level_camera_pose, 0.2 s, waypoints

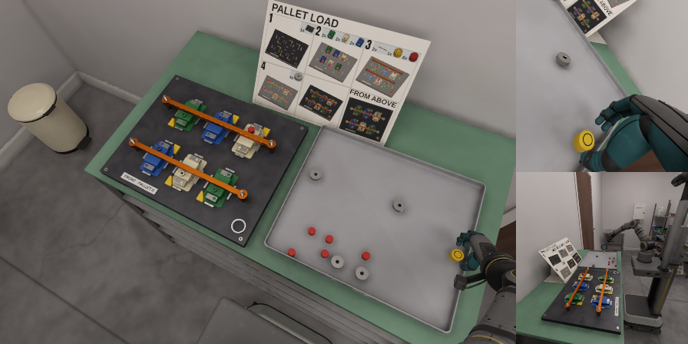R 422 816 172, 0 100 0, 23 0 97, 40, tips 13 13 104, 20 65 105, 5 66 105. Base. Camera 869, -6 90 44, 100 7 0
R606704293500600500523500597040t500500500i500500500m500500500 B500500500

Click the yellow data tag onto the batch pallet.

R606708294500600500523500597035t500503500i500497500m500497500
